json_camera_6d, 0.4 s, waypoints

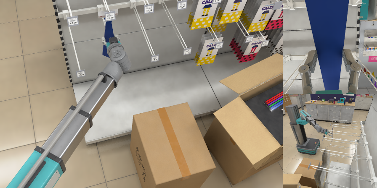R -138 -244 1382, -30 -60 74, -95 22 -21, 42. Camera 2102, 7 -53 -84
{"arm": {"position": [-0.138, -0.244, 1.382], "rotation": [0.033, 0.770, 0.638, -0.953, 0.216, -0.212], "gripper": 0.042}}

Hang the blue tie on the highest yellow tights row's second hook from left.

{"arm": {"position": [-0.145, -0.259, 1.394], "rotation": [0.036, 0.772, 0.635, -0.953, 0.217, -0.211], "gripper": 0.033}}
